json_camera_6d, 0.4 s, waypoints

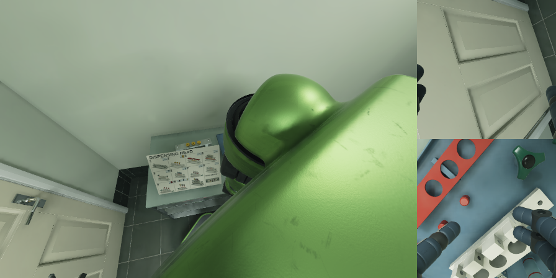R 320 93 954, 0 57 82, -88 -39 26, 56, tips 0 -37 145, 12 36 146, -12 36 146. L -572 597 570, -65 18 74, 65 63 42, 126, tips 0 75 145, 12 -74 147, -12 -74 147. Base. Head -52 55. Camera 960, 0 -57 -82
{"right": {"position": [0.320, 0.093, 0.954], "rotation": [-0.471, 0.725, -0.503, -0.882, -0.390, 0.264], "gripper": 0.056, "thumb": [0.000, -0.037, 0.145], "index": [0.012, 0.036, 0.146], "middle": [-0.012, 0.036, 0.146]}, "left": {"position": [-0.572, 0.597, 0.570], "rotation": [0.389, -0.755, 0.528, 0.650, 0.632, 0.423], "gripper": 0.126, "thumb": [0.000, 0.075, 0.145], "index": [0.012, -0.074, 0.147], "middle": [-0.012, -0.074, 0.147]}, "base": [0.000, 0.000, 0.000], "head": [-0.909, 0.959]}

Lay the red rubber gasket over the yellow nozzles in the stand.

{"right": {"position": [0.380, 0.163, 0.946], "rotation": [-0.852, 0.434, -0.293, -0.524, -0.697, 0.489], "gripper": 0.057, "thumb": [0.000, -0.038, 0.145], "index": [0.012, 0.037, 0.146], "middle": [-0.012, 0.036, 0.146]}, "left": {"position": [-0.572, 0.597, 0.570], "rotation": [0.389, -0.754, 0.529, 0.650, 0.631, 0.423], "gripper": 0.126, "thumb": [0.000, 0.075, 0.145], "index": [0.012, -0.074, 0.147], "middle": [-0.012, -0.074, 0.147]}, "base": [0.000, 0.000, 0.000], "head": [-0.907, 0.959]}
